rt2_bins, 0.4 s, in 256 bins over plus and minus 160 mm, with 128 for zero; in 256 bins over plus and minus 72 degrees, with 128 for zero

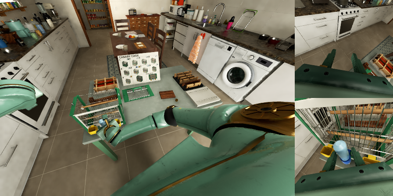R 506 31 121, 82 21 -54, 26 -97 1, 46. L 623 258 374, 71 41 -57, 50 -86 1, 50. Base. Head -33 47. Camera 103 -42 696, 57 -36 -74, -54 -84 0

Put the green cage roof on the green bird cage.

0 90 104 149 128 129 125 131 128 128 128 128 128 128 140 128 128 128 128 128
